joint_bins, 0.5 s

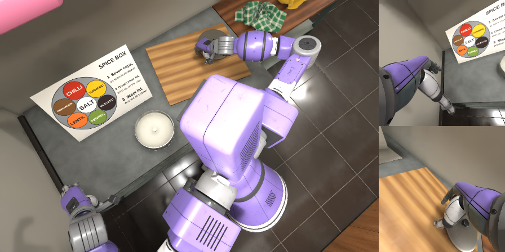R joints 113 100 -102 122 -129 49 -125, 416 -436 110, 0 0 -100, 96 -29 0, 31, tips 15 15 125, 15 79 125, 7 43 74, -10 40 66. L joints 49 84 14 134 84 -92 42, 391 317 324, 0 0 -100, -100 0 0, 96, tips 15 12 123, 21 -106 124, 4 -106 125, -13 -107 122. Torso joints 405. Base. Camera 180 131 1060, 9 -24 -97, -84 -54 5

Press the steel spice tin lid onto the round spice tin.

137 131 121 69 167 106 78 82 128 128 128 128 128 128 128 128 128 128 128 128 126 125 128 129 126 127 128 255 128 128 128 128 128 128 128 128 128 128 128 128 130 128 128 128
